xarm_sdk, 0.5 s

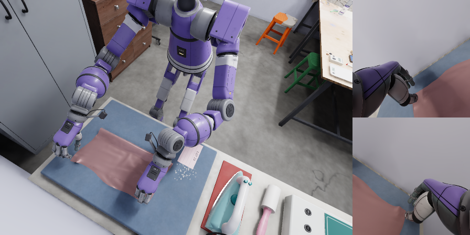R 696 -144 875, 24 0 -97, 97 0 24, 22, tips 15 28 124, 21 65 125, 4 65 125, -12 66 122. L 691 176 874, 25 0 -97, -97 0 -25, 22, tips 15 -28 124, 21 -65 125, 4 -66 125, -12 -66 122. Camera 809 266 1563, -56 -16 -81, -44 89 13
right.set_servo_cartesian([695.9, -143.8, 874.9, 165.9, 0.1, 90.0])
right.set_gripper_position(195)
right.move_thumb(14.8, 28.3, 124.2)
right.move_index(20.9, 65.2, 125.4)
right.move_middle(4.1, 65.5, 125.2)
right.move_ring(-12.1, 66.0, 122.0)
left.set_servo_cartesian([690.6, 176.2, 874.3, -165.8, -0.1, -89.9])
left.set_gripper_position(198)
left.move_thumb(15.0, -28.0, 124.1)
left.move_index(21.2, -64.9, 125.4)
left.move_middle(3.9, -65.8, 125.0)
left.move_ring(-12.4, -65.7, 121.8)

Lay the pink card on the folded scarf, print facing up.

right.set_servo_cartesian([695.0, -148.1, 891.2, 165.9, 0.2, 90.0])
right.set_gripper_position(198)
right.move_thumb(14.9, 27.8, 124.3)
right.move_index(20.9, 65.3, 125.4)
right.move_middle(4.1, 64.9, 125.2)
right.move_ring(-12.1, 65.5, 122.0)
left.set_servo_cartesian([689.2, 178.7, 887.7, -165.8, -0.1, -90.6])
left.set_gripper_position(215)
left.move_thumb(15.0, -26.0, 124.1)
left.move_index(21.2, -66.9, 125.4)
left.move_middle(3.9, -67.8, 124.9)
left.move_ring(-12.4, -67.8, 121.8)
